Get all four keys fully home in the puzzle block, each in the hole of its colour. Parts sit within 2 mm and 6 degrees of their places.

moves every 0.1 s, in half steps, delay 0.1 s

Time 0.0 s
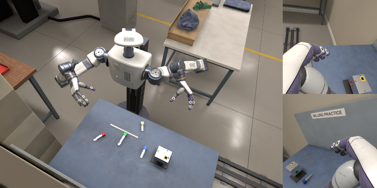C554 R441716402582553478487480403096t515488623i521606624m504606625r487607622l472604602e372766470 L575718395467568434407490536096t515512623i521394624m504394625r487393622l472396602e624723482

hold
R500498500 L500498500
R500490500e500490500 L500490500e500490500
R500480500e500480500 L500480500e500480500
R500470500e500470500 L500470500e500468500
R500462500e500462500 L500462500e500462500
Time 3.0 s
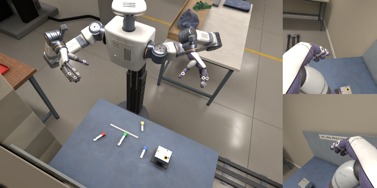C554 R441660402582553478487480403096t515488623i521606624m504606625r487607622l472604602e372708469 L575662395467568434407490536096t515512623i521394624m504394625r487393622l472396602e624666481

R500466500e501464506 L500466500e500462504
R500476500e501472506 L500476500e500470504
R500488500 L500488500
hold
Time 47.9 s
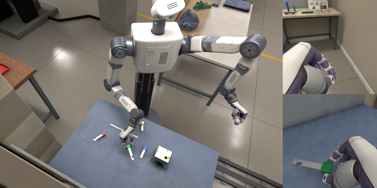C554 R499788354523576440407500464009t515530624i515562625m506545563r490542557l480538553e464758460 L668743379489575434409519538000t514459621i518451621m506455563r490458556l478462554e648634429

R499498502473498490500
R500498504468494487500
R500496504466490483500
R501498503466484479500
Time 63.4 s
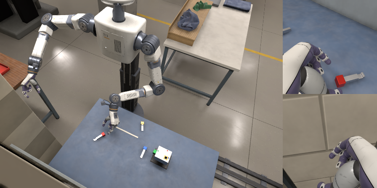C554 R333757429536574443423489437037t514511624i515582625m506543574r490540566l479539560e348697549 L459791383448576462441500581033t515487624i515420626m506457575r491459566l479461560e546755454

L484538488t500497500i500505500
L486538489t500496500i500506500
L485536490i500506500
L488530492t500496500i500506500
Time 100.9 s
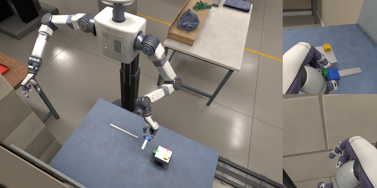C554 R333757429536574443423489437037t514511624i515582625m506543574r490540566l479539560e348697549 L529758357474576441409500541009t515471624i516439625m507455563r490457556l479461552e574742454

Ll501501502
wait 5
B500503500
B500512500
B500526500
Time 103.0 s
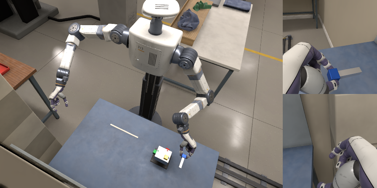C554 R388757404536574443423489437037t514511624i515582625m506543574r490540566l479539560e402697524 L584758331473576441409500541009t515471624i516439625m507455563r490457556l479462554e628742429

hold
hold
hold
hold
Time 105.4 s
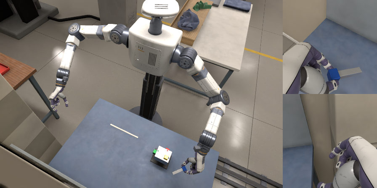C554 R387757404536574443423489437037t514511624i515582625m506543574r490540566l479539560e402697524 L581758313438578499467475591009t515471624i516439625m507455563r490457556l479462554e640723410

L521542497494540510500
L524550503492542509500
L523552508490542508500
L521554516487540509500
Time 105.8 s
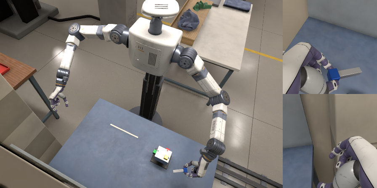C554 R387757404536574443423489437037t514511624i515582625m506543574r490540566l479539560e402697524 L585766313434574514495477597009t515471624i516439625m507455563r490457556l479462554e638724410

L515552521486540510500
L507548526484538511500
L499542528484538511500
L493534529484534511500
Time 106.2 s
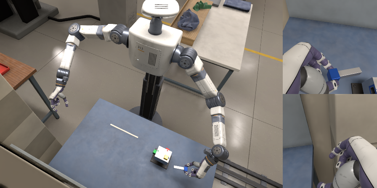C554 R387757404536574443423489437037t514511624i515582625m506543574r490540566l479539560e402697524 L587777318434571525525489596009t515471624i516439625m507455563r490457556l479462554e633730410

L488524526486528510500
L486518522490520508500
L487510517493516507500
L489504510
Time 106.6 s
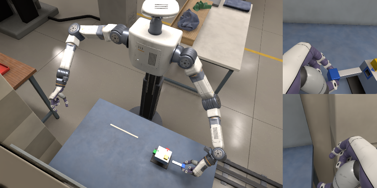C554 R387757404536574443423489437037t514511624i515582625m506543574r490540566l479539560e402697524 L585781323434569530539497592009t515471624i516439625m507455563r490457556l479462554e629733410

hold
L500500500
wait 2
L493500503
L487500506
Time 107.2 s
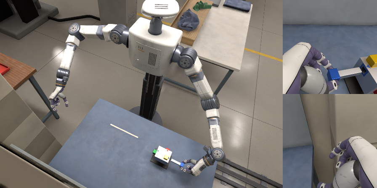C554 R387757404536574443423489437037t514511624i515582625m506543574r490540566l479539560e402697524 L584781323434569531541499591009t515471624i516439625m507455563r490457556l479462554e629734410

L487500506
L491498504
L493500503
L493500503
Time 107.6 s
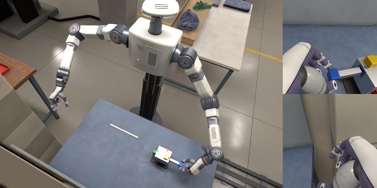C554 R387757405536574443423489437037t514511624i515582625m506543574r490540566l479539560e402697524 L582781324434569531541499591009t515471624i516439625m507455563r490457556l479462554e629734411

L492500505
L492500505
hold
hold
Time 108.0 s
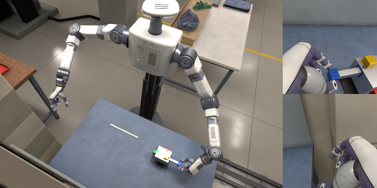C554 R387757404536574443423489437037t514511624i515582625m506543574r490540566l479539560e402697524 L580781325434569531541499591009t515471624i516439625m507455563r490457556l479462554e629735411

hold
L493498503
L487498506
L479500510
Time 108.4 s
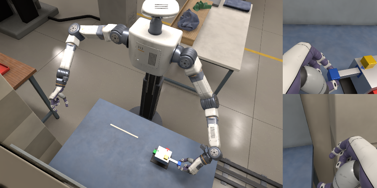C554 R387757404536574443423489437037t514511624i515582625m506543574r490540566l479539560e402697524 L579781326434569531541499591009t515471624i516439625m507455563r490457556l479462554e629735412

L476500511
L473500513
L470500514
L470500514
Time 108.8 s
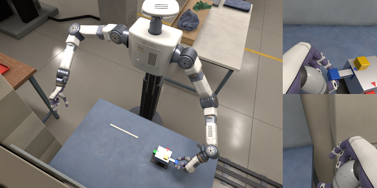C554 R387757404536574443423489437037t514511624i515582625m506543574r490540566l479539560e402697524 L573781328434569531541499591009t515471624i516439625m507455563r490457556l479462554e629736414

L470500514
L475500513
L479500510
L484498506
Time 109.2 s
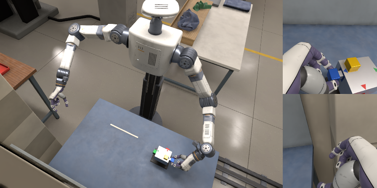C554 R387757405536574443423489437037t514511624i515582625m506543574r490540566l479539560e402697524 L569781331434569531541499591009t515471624i516439625m507455563r490457556l479462554e628737416

L488498504
L493500503
hold
hold
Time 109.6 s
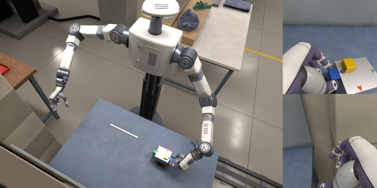C554 R387757404536574443423489437037t514511624i515582625m506543574r490540566l479539560e401697524 L568781331434569531541499591009t514471624i516439625m507455563r490457556l479462554e628738417

hold
L500500500t502480493i503521492l500501500
Lt500501500i500501500l500500501
L503500499t500502500i500498500l500499500
Lt500503500i500496500l501499500
L504500498t501508500i500489500m500500502r500501502l501500501
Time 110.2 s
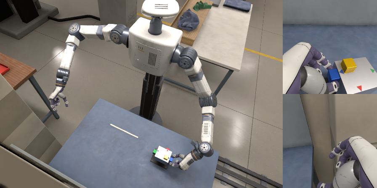C554 R387757405536574443423489437037t514511624i515582625m506543574r490540566l479539560e401697524 L568781331434569531541499591014t514474624i515437626m507455563r490457556l479461554e628738416

L507498497t501518500i500478499m500502507r501504504l500500503
L517484496t501514500i500483499m500500506r500501505
L525468497t501507500i500491500m500500506r500501503l500500503
L530446505t500501500i500499500m500501505r500499504l501499503
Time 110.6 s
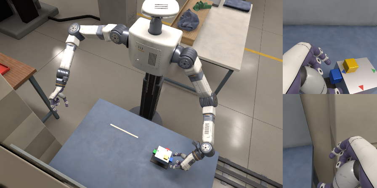C554 R387757404536574443423489437037t514511624i515582625m506543574r490540566l479539560e402697524 L571778330434569530541499591038t515489624i515417625m507455569r490459561l478461557e630736416

L530432512l501500502
L533420516m499501503r500499503
L533420516r500500502
L531426515t500499500e542462512
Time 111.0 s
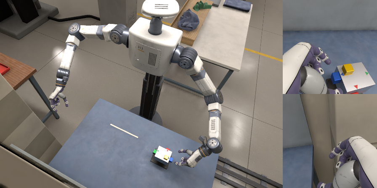C554 R387757405536574443423489437037t514511624i515582625m506543574r490540566l479539560e402697524 L578762333434569530541499591037t515489624i515418625m506457574r490459564l479461559e638730419

L525438513r500501501
L517454511r500501501
L512468508
L506482502
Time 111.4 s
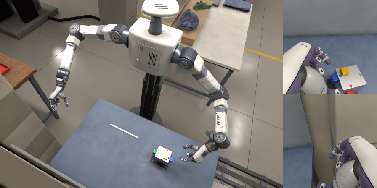C554 R387757405536574443423489437037t514511624i515582625m506543574r490540566l479539560e401697524 L581754335434569530541499591036t515489624i515418625m506457574r490459565l479461559e643725421

hold
L500500500
hold
hold
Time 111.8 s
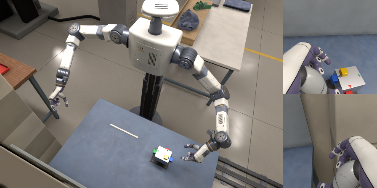C554 R387757404536574443423489437037t514511624i515582625m506543574r490540566l479539560e401697524 L581753335434569531541499591036t515489624i515418625m506457574r490460566l479461559e643725421

hold
hold
hold
hold
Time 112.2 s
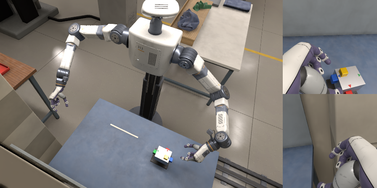C554 R387757405536574443423489437037t514511624i515582625m506543574r490540566l479539560e402697524 L581753335434569531541499591036t515489624i515418625m506457574r490460566l479461559e643725421

hold
hold
hold
hold
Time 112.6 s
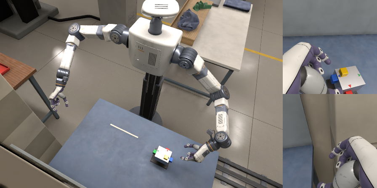C554 R387757404536574443423489437037t514511624i515582625m506543574r490540566l479539560e402697524 L581753335434569531541499591036t515489624i515418625m506457574r490460566l479461559e643725421

done
